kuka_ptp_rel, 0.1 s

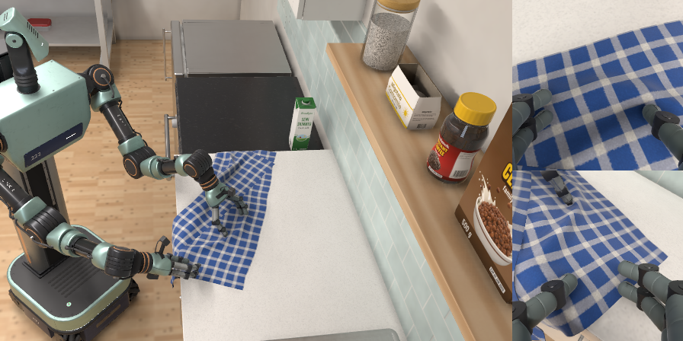R joints 51 -5 59 46 -77 9, 736 -16 939, 39 76 -52, 91 -22 35, 40, tips 0 -29 145, 12 28 147, -12 28 147. L joints 43 -7 83 -12 -90 92, 724 212 929, 60 9 -80, 7 -100 -6, 90, tips 0 54 146, 12 -53 147, -12 -53 147. Torso joints 614. Camera 1348 -702 2194, -38 62 -68, 80 59 9

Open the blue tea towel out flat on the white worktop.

R: PTP_REL {A1 -0.15, A2 0.02, A3 -0.17, A4 0.07, A5 0.21, A6 -0.25}
R: GRIP(40.9)
L: GRIP(89.9)
